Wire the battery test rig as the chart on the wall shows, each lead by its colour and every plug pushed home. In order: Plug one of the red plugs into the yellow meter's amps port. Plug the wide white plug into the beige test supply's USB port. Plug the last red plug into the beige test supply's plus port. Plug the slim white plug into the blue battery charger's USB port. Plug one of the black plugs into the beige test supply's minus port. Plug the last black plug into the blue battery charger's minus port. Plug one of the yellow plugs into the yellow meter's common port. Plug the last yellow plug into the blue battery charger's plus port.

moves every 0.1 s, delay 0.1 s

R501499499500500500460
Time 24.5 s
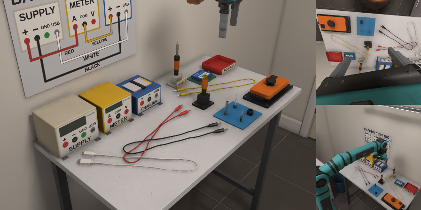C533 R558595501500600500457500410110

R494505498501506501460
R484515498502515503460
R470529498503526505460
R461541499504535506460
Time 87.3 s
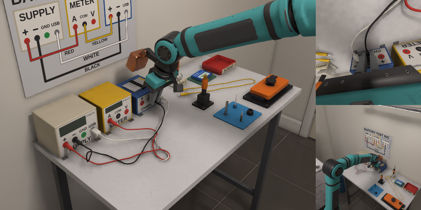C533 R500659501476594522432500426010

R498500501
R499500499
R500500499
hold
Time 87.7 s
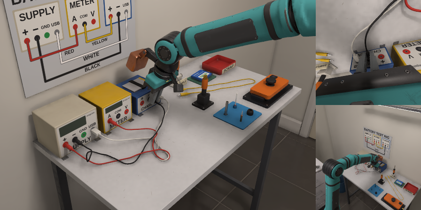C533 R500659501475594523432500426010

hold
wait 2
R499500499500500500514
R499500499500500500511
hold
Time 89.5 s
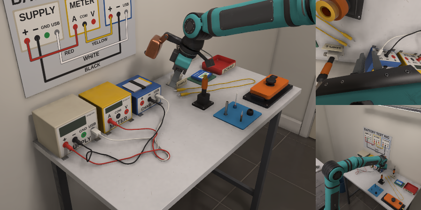C533 R517650515467594508475500403021

R526521523500465500500
R516519511500470500500
R509514503500479500500
R504508500500488499500
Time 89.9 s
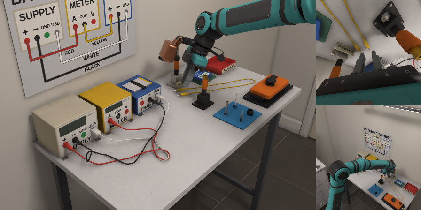C533 R529656527466594494518500402021

hold
hold
hold
hold
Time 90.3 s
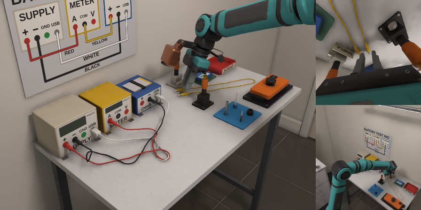C533 R530659527468594489532500405021

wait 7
R501505499
R501513499
R500519499500499501500
R500519499
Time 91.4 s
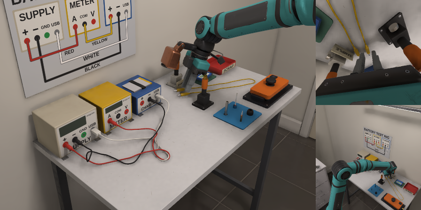C533 R530661527468594489532499405021

R500515499
R500510499
R500505499
hold
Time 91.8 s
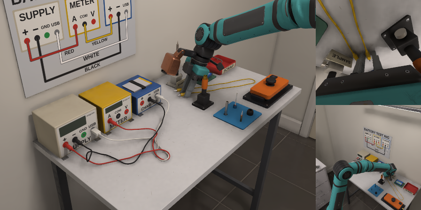C533 R530668527467594488533500406021

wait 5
R501501499500500500479
hold
hold
hold
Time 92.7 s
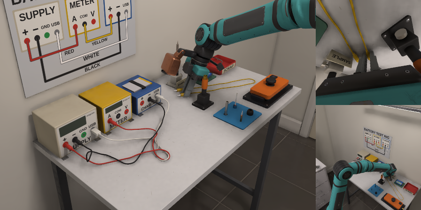C533 R530668527467594488533500406010

R499497499
R497491498
R491481496
R482471491
R472466482501505500500
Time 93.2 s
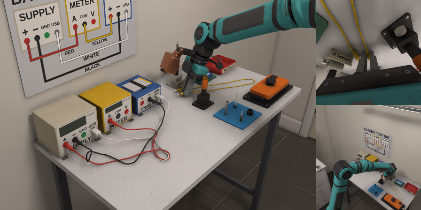C533 R529666527467594488533500406010

R464466469500514500500
R464470456500524500500
R469474446500531501500
R475481440501534501500
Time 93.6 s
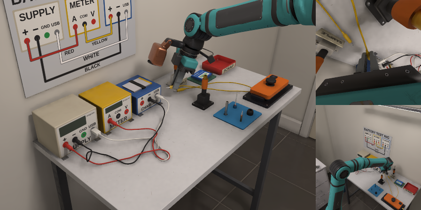C533 R517655519467594493520499402010

R477485437501535501500
R475489437500535500500
R471492438500535500500
R467498441500535501500
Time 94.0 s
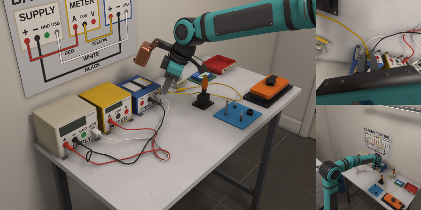C533 R508649498467594508478500402010

R463503443500535501500
R461510446500530501500
R460516449499521501500
R463520460499512501500
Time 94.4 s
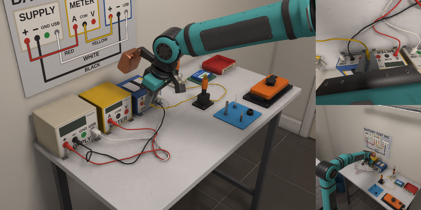C533 R495650479473594521441500420010

R468521475
R475518491
R483511502
R490505505
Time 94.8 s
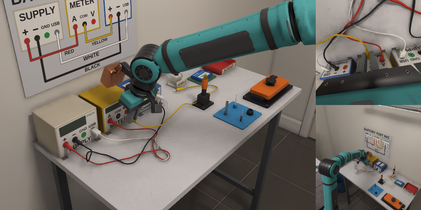C533 R483657469475594523432500426010

hold
hold
hold
hold
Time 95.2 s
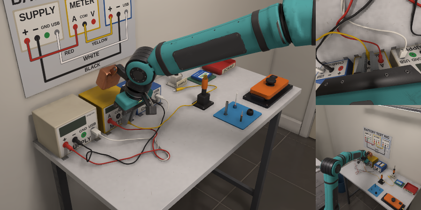C533 R479659470474594523433499426010

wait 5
R501498501
hold
hold
hold
R500499501
R500499502
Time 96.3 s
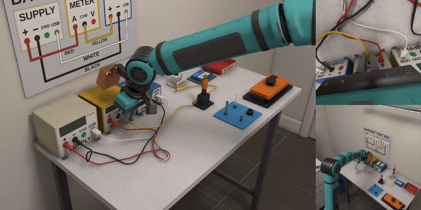C533 R480659470474594523433499426010

R498499503
R497498503
R495498504
R495498504
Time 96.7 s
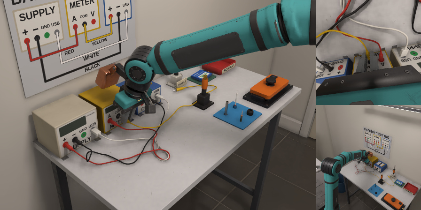C533 R479659471474594523433499426010

R497499503501500500500
R498498501501500500500
hold
hold
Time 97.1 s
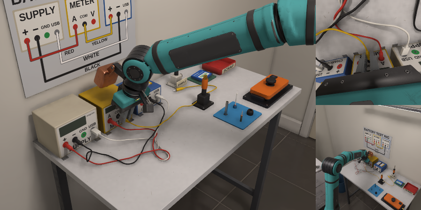C533 R478659472475594523432500427010

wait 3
R498499502
R495499504
R493499505
R493499506
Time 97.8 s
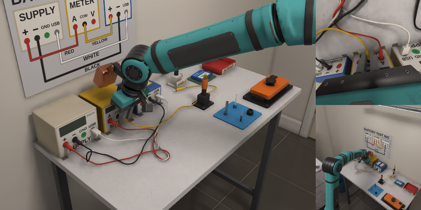C533 R477659473475594523432500427010

R493499506
R493499507
R495499505
hold
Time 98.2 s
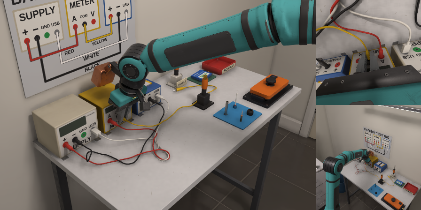C533 R476659474476594523432500426010

R497499502
R498499501
R499499500
hold
